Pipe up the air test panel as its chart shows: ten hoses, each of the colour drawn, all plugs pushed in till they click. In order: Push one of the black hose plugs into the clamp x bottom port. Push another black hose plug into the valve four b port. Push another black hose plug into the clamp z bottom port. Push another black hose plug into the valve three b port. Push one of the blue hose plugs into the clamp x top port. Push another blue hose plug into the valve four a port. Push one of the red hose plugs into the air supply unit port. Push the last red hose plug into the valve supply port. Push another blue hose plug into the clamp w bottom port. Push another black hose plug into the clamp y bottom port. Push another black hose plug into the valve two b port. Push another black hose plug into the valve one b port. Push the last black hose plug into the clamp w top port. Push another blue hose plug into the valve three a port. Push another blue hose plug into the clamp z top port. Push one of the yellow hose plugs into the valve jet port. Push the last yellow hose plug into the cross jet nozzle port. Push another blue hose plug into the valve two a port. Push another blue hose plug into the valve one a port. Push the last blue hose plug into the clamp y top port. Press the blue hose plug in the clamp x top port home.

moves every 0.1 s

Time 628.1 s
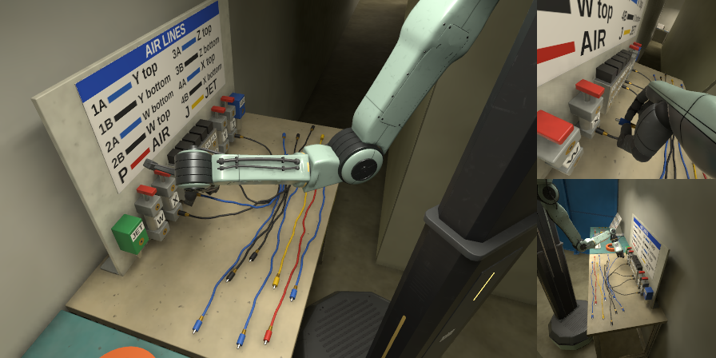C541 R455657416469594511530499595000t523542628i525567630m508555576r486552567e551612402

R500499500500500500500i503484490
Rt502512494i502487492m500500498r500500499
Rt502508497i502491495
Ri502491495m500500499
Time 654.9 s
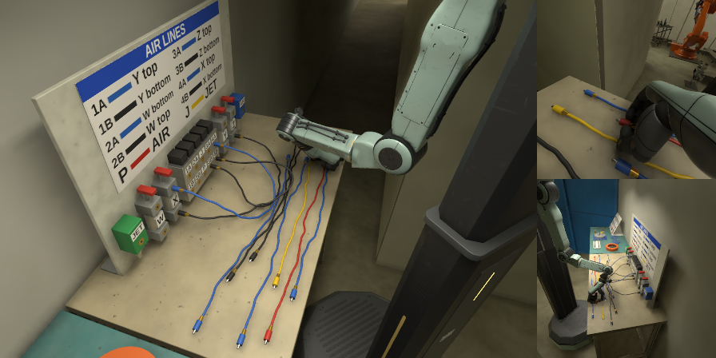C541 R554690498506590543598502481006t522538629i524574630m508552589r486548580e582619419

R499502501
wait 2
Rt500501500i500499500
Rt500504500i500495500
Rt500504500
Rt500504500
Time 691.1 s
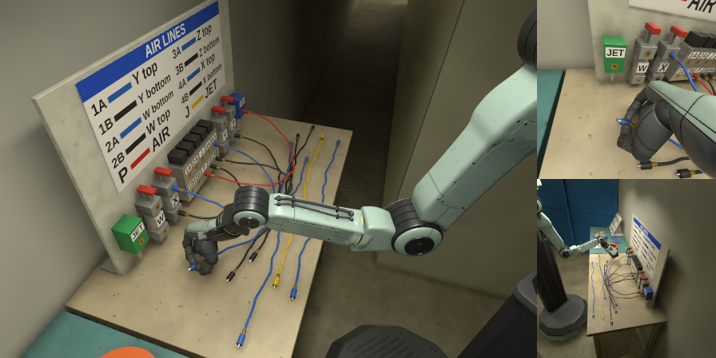C541 R461676375477592467440514579000t523542628i525568630m508554575r486552567e580637373

R500499512500516498500
R500498512500516498500
R500498512500517498500t503519490i504482489
R500499512500517499500t503515492i503486491r500500499
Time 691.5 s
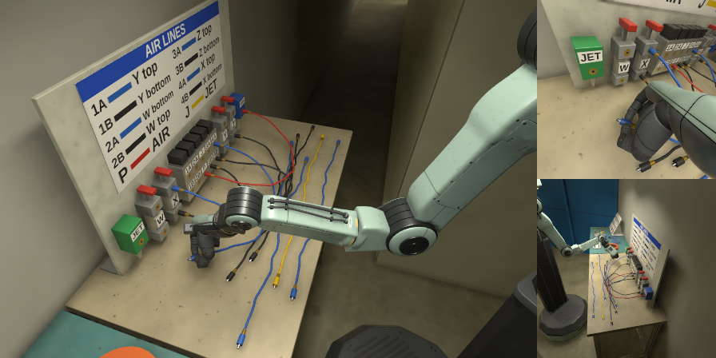C541 R461676380472592473463516592000t523542628i525568630m508554575r486552567e577636373

R499499511499516499500t503517491i504484490
R498498511499516498500t503520489i504482488
R498498512500516498500t503518491i504484490
R499498513499516499500t502515492i503486491
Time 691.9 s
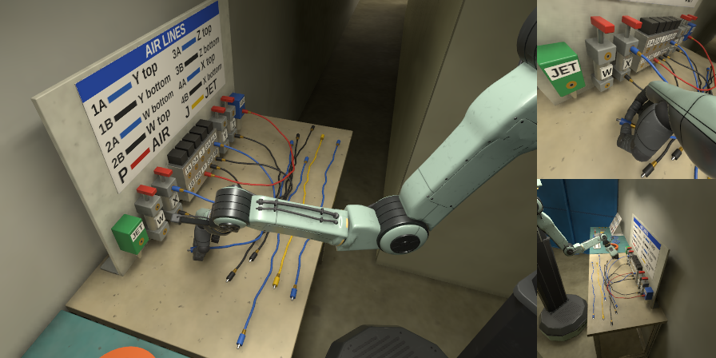C541 R459675386467592479487518598000t523542628i525568630m508554575r486552567e571634372

R499499513499517499500i503486492
R499499513499517499500t501511495i502490494
R498498512499516499500t501510496i501490495
R496500512499516498500t502512494i502488493
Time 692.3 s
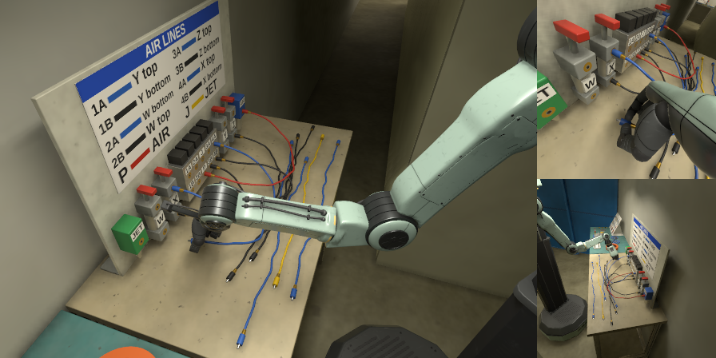C541 R458674392464592486513520597000t523542628i525568630m508554575r486552567e565631372

R489506513499516498500t502514493i503486492
R483512514499514499500t502512494i502488493
R482514512499509500500t502510495i502490494
R484513509t502512494i503488493
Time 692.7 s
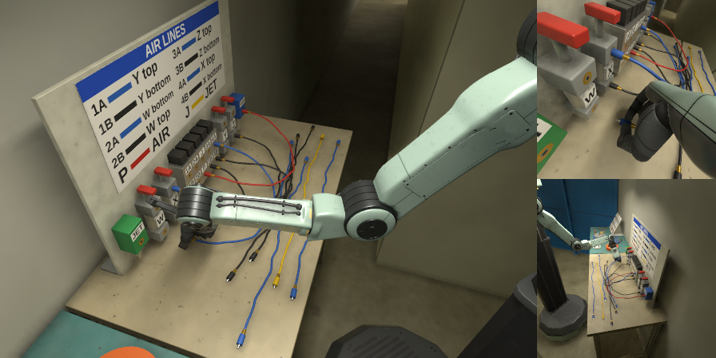C541 R451680398463592491530521593000t523542628i525568630m508554575r486552567e554624373

R491508504t502514493i503486492r500500501
Rt502517491i503484490
Rt502516491
Rt502512494i500488493m500500499r500501499
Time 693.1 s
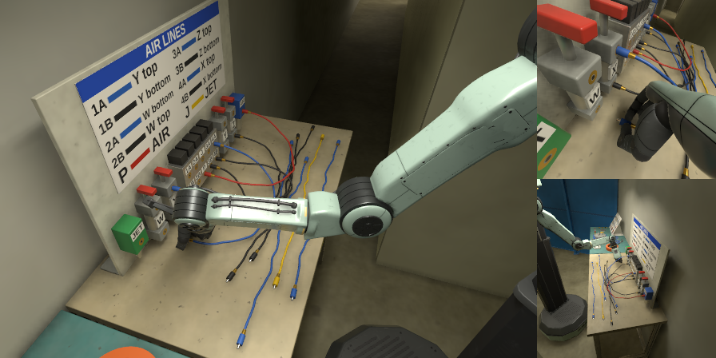C541 R450681398463592491530521593000t523542628i525568630m508554575r486552567e552622374

Rt502508496i502492495
hold
Rm500500501r500499500
hold
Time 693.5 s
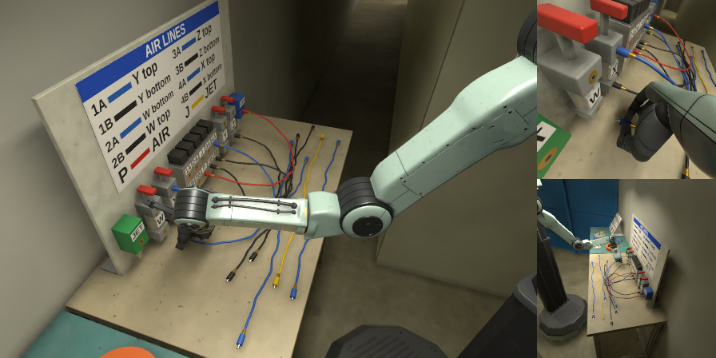C541 R450681398463592491529521593000t523542628i525568630m508554575r486552566e552622374

hold
R492498504500502498500
R484497508499504497500
R481496509499504497500t501510495i501490494r500500501
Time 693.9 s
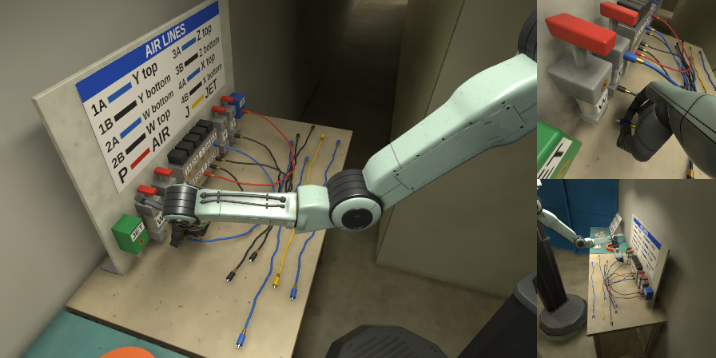C541 R446681400464593492533521592000t523542628i525568630m508554575r486552567e546618374

R483498508500503498500t502512494i502488493
R487498505500502499500t502514493i503486492
R492498503t502517491i503484490
R494498502t502519490i502482488
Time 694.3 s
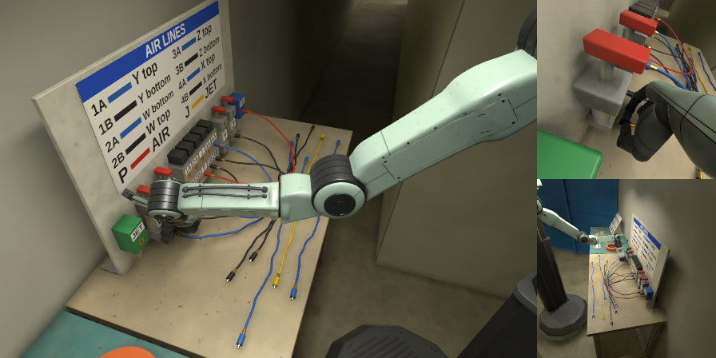C541 R440680402466594492536520591000t523542628i528568630m508554575r486552568e538610375

R494499502t503515492i500485490r500500499
Rt503511495i500489493m500500499r500501498
Rr500501499
Rt504513493i503487492
